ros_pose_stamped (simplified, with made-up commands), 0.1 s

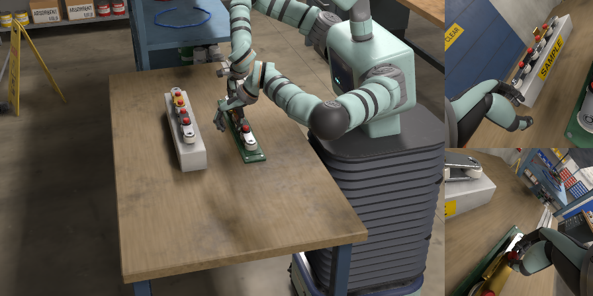R 429 -203 69, 3 14 -99, 1 -99 -14, 10, tips 13 28 104, 20 52 105, 6 49 105. L 503 100 133, 0 0 -100, -94 34 0, 30, tips 13 -18 104, 20 -60 106, 5 -61 105. Base. Camera 771 1465 936, -15 -83 -53, -98 20 -4
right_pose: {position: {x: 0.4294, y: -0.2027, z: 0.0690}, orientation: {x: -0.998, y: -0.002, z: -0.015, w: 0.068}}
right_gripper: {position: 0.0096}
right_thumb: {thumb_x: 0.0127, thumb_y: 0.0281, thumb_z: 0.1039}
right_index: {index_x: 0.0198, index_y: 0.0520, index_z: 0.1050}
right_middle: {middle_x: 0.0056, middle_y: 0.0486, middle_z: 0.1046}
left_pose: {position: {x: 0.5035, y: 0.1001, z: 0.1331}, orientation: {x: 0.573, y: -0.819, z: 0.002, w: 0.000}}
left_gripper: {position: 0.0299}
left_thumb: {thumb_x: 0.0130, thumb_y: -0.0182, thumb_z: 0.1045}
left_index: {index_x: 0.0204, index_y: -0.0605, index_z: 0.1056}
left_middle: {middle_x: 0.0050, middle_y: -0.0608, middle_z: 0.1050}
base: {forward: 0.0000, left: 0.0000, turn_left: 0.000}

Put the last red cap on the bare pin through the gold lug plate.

right_pose: {position: {x: 0.4293, y: -0.2001, z: 0.0682}, orientation: {x: -0.998, y: -0.003, z: -0.017, w: 0.054}}
right_gripper: {position: 0.0000}
right_thumb: {thumb_x: 0.0146, thumb_y: 0.0448, thumb_z: 0.0971}
right_index: {index_x: 0.0180, index_y: 0.0410, index_z: 0.1010}
right_middle: {middle_x: 0.0048, middle_y: 0.0417, middle_z: 0.1018}
left_pose: {position: {x: 0.5037, y: 0.1003, z: 0.1329}, orientation: {x: 0.573, y: -0.819, z: 0.002, w: 0.001}}
left_thumb: {thumb_x: 0.0131, thumb_y: -0.0180, thumb_z: 0.1045}
left_index: {index_x: 0.0204, index_y: -0.0606, index_z: 0.1055}
left_middle: {middle_x: 0.0050, middle_y: -0.0603, middle_z: 0.1050}
